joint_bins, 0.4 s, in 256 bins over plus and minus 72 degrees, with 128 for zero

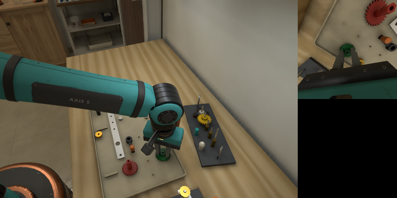R joints 3 12 100 0 68 -64, 757 -38 825, 0 0 -100, -87 49 0, 22. Camera 674 -363 1381, 10 72 -69, 98 -18 -4

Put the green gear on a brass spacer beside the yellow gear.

127 129 118 128 137 131 0
